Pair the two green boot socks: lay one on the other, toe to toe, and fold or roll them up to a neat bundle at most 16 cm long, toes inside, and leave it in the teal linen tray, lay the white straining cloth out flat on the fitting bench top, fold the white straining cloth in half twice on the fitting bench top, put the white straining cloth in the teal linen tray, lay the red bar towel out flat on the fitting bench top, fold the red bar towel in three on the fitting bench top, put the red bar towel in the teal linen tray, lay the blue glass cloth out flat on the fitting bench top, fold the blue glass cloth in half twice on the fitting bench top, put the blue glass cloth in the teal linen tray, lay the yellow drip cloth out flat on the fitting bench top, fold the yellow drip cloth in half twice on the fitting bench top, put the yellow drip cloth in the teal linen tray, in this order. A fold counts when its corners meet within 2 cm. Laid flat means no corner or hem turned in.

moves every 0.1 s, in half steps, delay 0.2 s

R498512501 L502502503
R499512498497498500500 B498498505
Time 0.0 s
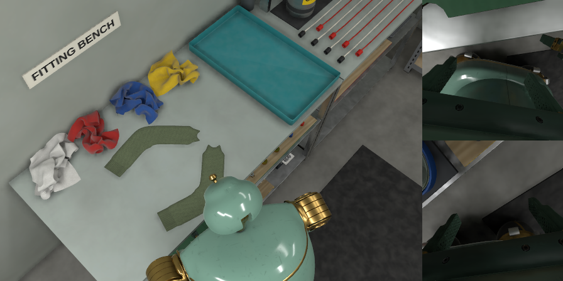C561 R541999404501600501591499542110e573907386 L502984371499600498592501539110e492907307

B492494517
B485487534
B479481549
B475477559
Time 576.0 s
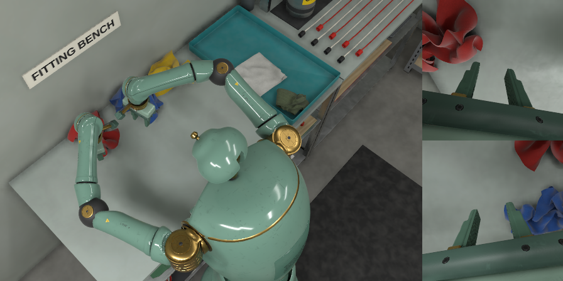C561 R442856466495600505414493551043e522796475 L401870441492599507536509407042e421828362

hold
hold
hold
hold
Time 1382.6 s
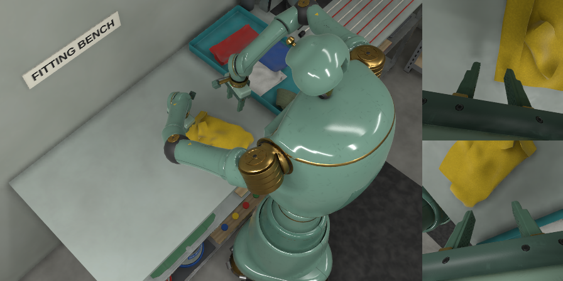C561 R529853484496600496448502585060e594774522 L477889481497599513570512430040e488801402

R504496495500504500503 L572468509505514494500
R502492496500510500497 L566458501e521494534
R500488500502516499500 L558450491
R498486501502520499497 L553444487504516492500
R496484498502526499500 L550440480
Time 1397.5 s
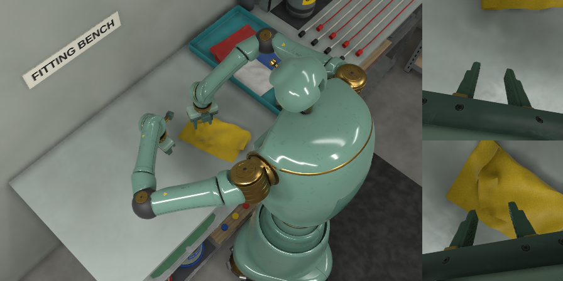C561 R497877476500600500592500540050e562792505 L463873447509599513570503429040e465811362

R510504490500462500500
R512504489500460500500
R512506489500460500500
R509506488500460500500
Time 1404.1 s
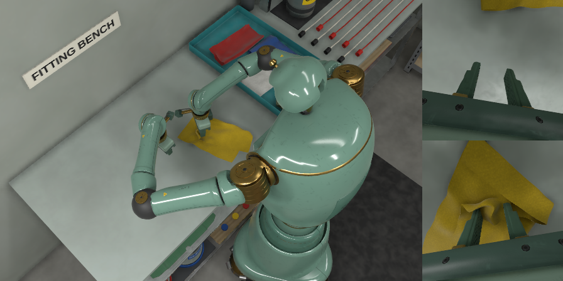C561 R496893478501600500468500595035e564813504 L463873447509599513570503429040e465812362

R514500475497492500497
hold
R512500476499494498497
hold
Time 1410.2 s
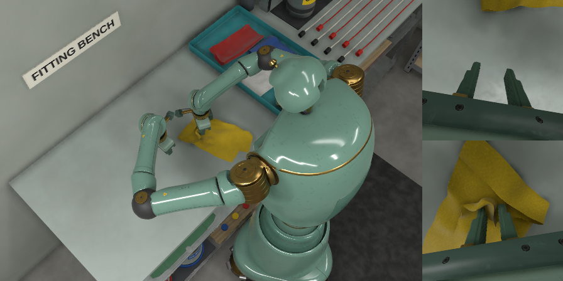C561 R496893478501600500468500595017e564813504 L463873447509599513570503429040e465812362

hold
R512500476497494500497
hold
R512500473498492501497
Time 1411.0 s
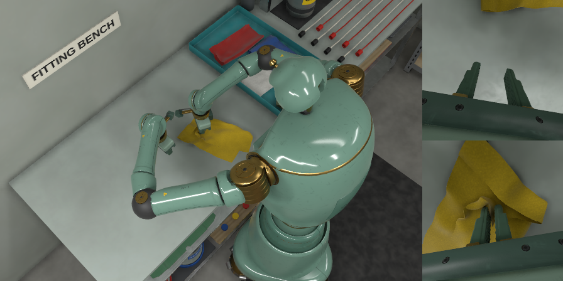C561 R497893478501600500467500594003e564813504 L463873447509599513570503429040e465812362

hold
hold
hold
hold
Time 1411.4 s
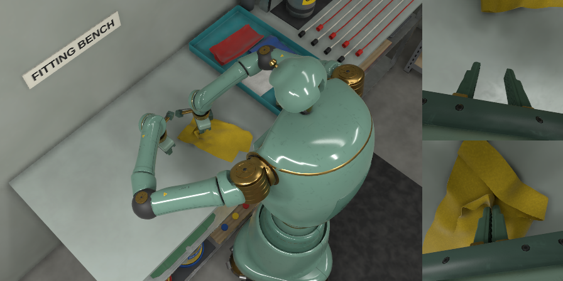C561 R497893478501600500468500595002e564813504 L463873447509599513570503429040e465812362

R512500476497492500507
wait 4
R510492477500490500500 L511496502
R512484479500486500500 L512494503
R510472480498482501500 L513494508
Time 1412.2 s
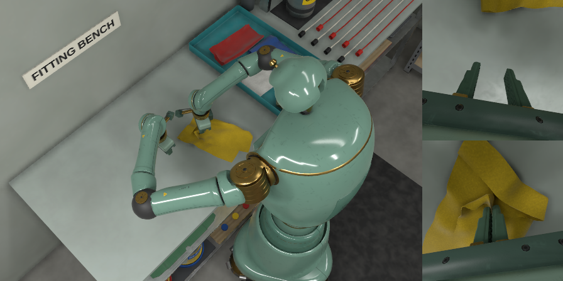C561 R497893478501600500467500594002e564813504 L463873447509599513570503429040e465812362

R510464483498480501500 L516492508498502501500
R512460486500478500500 L517490510
R516460491500474500500 L516490511
R517464492500468500500 L516490508
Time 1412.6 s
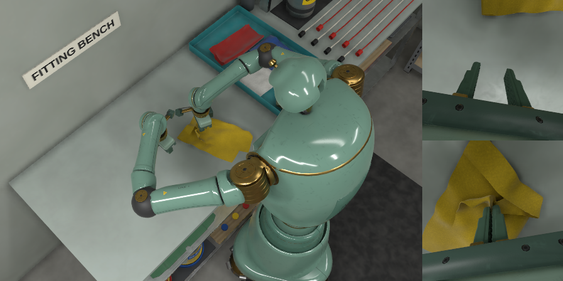C561 R497889478501600500460500592002e564810506 L464873449509599512570502429040e464811363

R516466495500460500500 L516490508
R518466501500458500500 L516492508500504503500
R521466504498458501500 L516494508
R523470510500458500500 L516492505
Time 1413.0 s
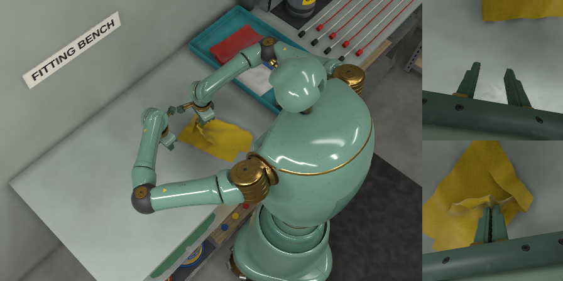C561 R498882481500600501443499582002e566806509 L465871451509599512571502429040e464811366

R525474514500458500500 L516492505
R525478514500456500500 L518494507
R526482515500456500500 L519494508
R522486513500458500500 L517494510498502501500
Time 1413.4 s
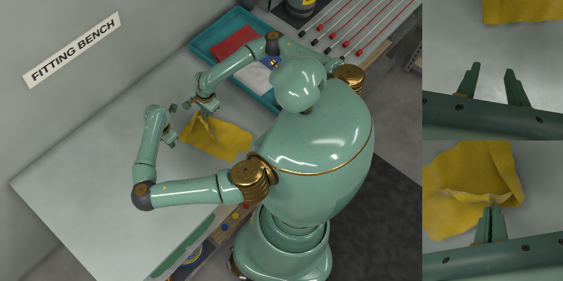C561 R501876487500600501423499563002e571804514 L466870452508599511570502429040e464810368

R517490512498458501500 L517494510
R517496512500458500500 L517494510
R517500512500458500500 L517496510500504503500
R517502512500458500500 L517498512
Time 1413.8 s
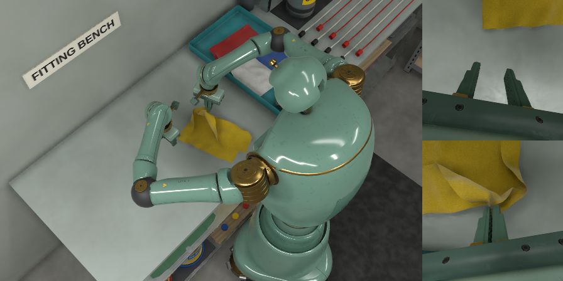C561 R505873493500600501408499538002e576804518 L467869455507599510571502429040e464810371

R516502515500458500500 L517498512
R515502516500458503500 L518498511
R512502513500456503500 L520498513500504503500
R511502512500456503500 L520498513
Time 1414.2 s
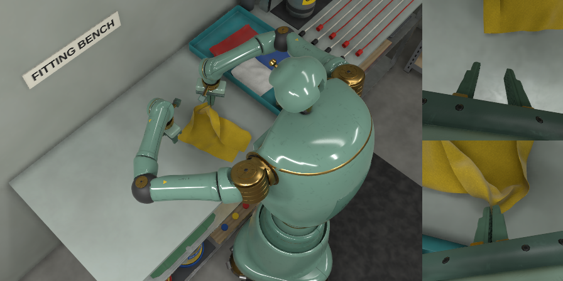C561 R507874500500600501401500512002e580807521 L468869457506599509570502429040e464810374

R508502511500456503500 L520498513
R506504508500456503500 L520496513501504502500
R504506505500454503500 L521496514500504503500
R502506503501454502500e470520473 L522496513
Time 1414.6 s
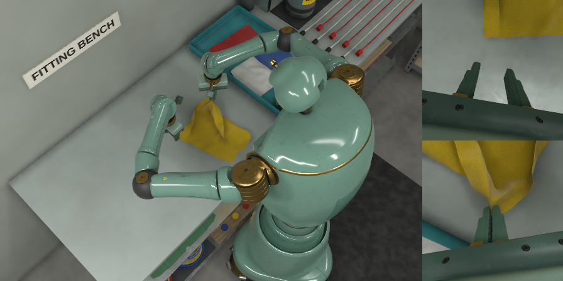C561 R509876508499600500401499484002e584809523 L469869460505600508570502429040e464810377

R500506503500454503500 L524496512498504501500
R498508501500452503500 L527496512500504503500
R500514497500452503500 L529496516500504503500
R497512492499454506500 L526496515
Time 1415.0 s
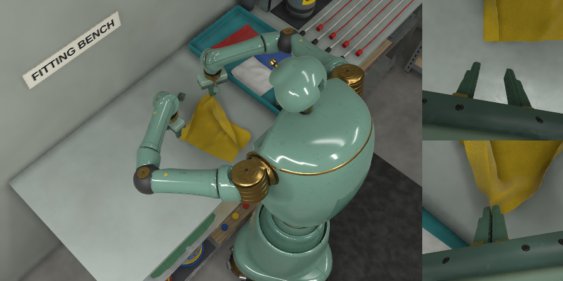C561 R508878515499600500410499457002e584811523 L471869463504600507570502429040e465809381

R495510486499458506500 L525498514498504501500
R493506478499464506500 L524496509
R494502469499470506500 L522494506
R497496462499476506500
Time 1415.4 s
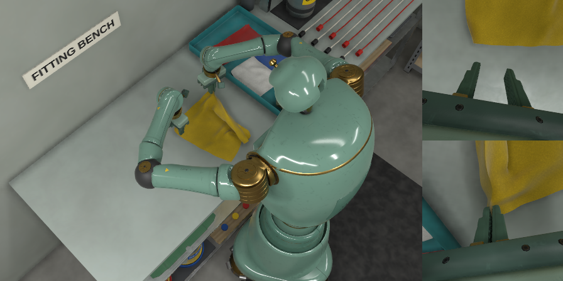C561 R508883521499600500424499436002e585815522 L474869467503600505570502429040e465809386

R496488458
L516496498
hold
hold
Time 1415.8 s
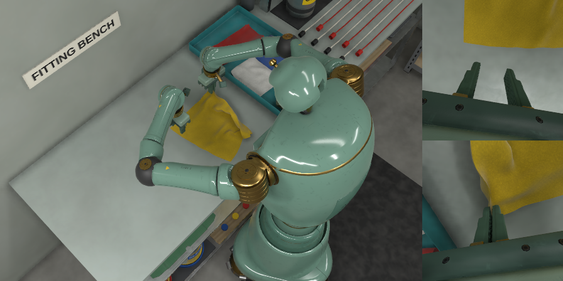C561 R508886524499600500429500430002e585816521 L474869468503600505571501429040e466809387

hold
R494482452
L516498495
hold
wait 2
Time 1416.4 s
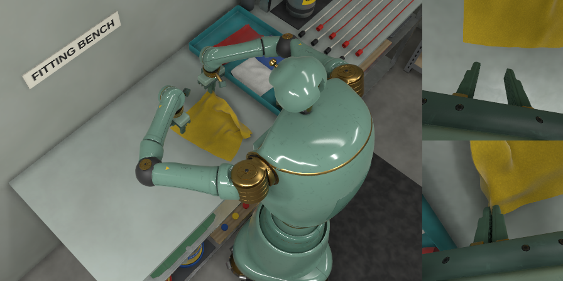C561 R508885523499600500429500430002e584816521 L475869467503600505570502429040e466809387

R496486458498482504500
R494486462496480505500
R494488465498480507500
R492488466499478506500
R491490464499474506500
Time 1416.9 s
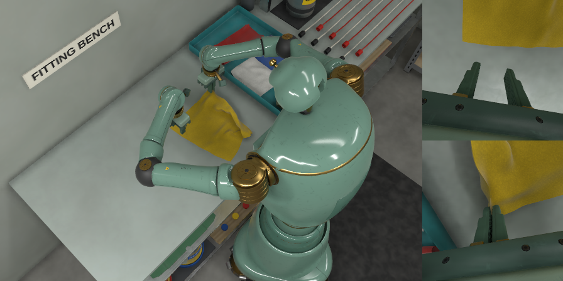C561 R507886525499600499430499428002e584816521 L475869467503600505570502429040e466809387

R489492458499472508500
R488494454499474508500
R488494451
R487498442498480507500
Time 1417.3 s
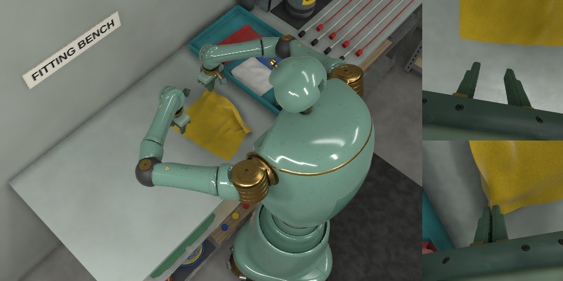C561 R507888527499600500435499424002e584817520 L475869467503600505570502429040e466809387

R483498438
R482496436
R483492438
R485488436
